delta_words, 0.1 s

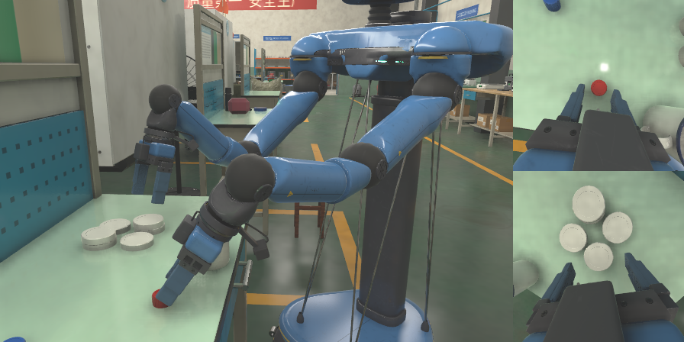R -256 293 894, -20 96 -21, -66 3 75, 94. L -138 347 582, -58 82 3, 4 0 100, 50. Camera 381, 0 26 97, 100 0 0

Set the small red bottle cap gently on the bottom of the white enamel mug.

R right 0 L left 8 down 12 away 1 tipaway 0
